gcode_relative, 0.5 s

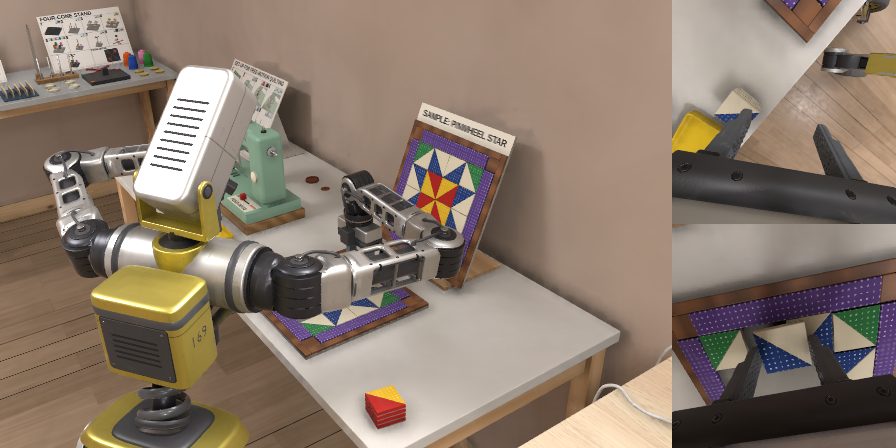R 451 -182 830, -1 -1 -100, -55 -83 1, 55. L 369 181 902, 0 0 -100, -99 17 0, 74. Base. Camera -831 -671 1658, 82 35 -46, 37 -93 -4

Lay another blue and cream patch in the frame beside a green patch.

T1 G91 G1 X8.2 Y17.5 Z-8.6 A-0.4 B-0.3 C-1.8 S49.0
